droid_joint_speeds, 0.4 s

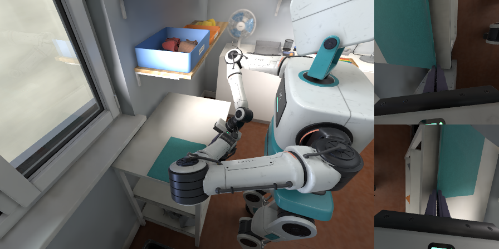R joints 87 23 -126 130 -149 74 38, 371 -69 812, 49 11 -86, 87 -6 49, 4. L joints 90 28 -123 127 -127 82 23, 370 164 813, 32 22 -92, -94 -4 -34, 3. Torso joints 376. Base. Camera 254 578 1545, 27 -70 -66, -94 -34 -2

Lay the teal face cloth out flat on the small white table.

[-0.01, 0.00, 0.00, -0.02, 0.00, -0.02, -0.01, 0.82, -0.01, 0.00, -0.02, 0.00, -0.04, 0.00, 0.01, 0.80, 0.000, 0.000, 0.000, 0.000]
